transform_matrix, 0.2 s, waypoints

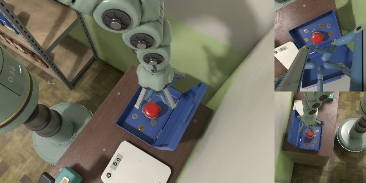R 579 -151 208, 5 0 -100, 86 -51 4, 9, tips 0 0 191, 15 -5 133, 9 13 133, -9 13 133, -15 -5 133. Camera 494 -390 828, 4 39 -92, 98 -20 -4
matrix: 0.508 0.860 0.052 0.579 0.861 -0.509 0.005 -0.151 0.030 0.042 -0.999 0.208; gripper: 0.009; thumb: 0.000 0.000 0.191; index: 0.015 -0.005 0.133; middle: 0.009 0.013 0.133; ring: -0.009 0.013 0.133; little: -0.015 -0.005 0.133

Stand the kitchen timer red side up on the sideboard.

matrix: 0.508 0.860 0.050 0.579 0.861 -0.509 0.006 -0.151 0.030 0.040 -0.999 0.207; gripper: 0.008; thumb: 0.000 0.001 0.191; little: -0.015 -0.005 0.134
